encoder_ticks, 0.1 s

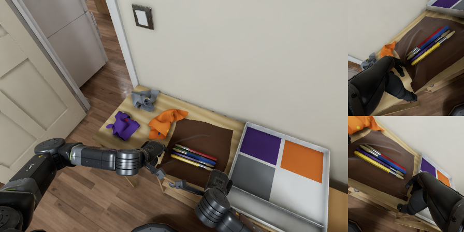R joints 54 43 -73 128 26 -88 77, 406 -118 882, 1 4 -100, 100 0 1, 34, tips 15 13 124, 15 80 125, 6 44 75, -10 40 66, -21 39 60. L joints 47 39 -66 127 24 -92 72, 406 107 880, 0 -4 -100, -100 0 0, 71, tips 15 4 125, 20 -99 126, 4 -66 118, -9 -40 65, -21 -39 60. Torso joints 311. Base. Camera 182 -123 1613, 50 31 -81, 47 -88 -5
2659,2534,1222,3500,2346,1046,2928,34,15,13,124,15,80,125,6,44,75,-10,40,66,-21,39,60,2588,2488,1301,3490,2316,1004,2872,71,15,4,125,20,-99,126,4,-66,118,-9,-40,65,-21,-39,60,311,0,0,2048

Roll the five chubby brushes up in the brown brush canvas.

2659,2534,1222,3500,2346,1046,2928,34,16,13,124,15,80,126,6,44,75,-10,40,66,-21,39,60,2587,2488,1301,3490,2315,1004,2872,96,15,12,123,23,-105,124,6,-105,126,-10,-40,66,-21,-39,59,311,0,0,2048
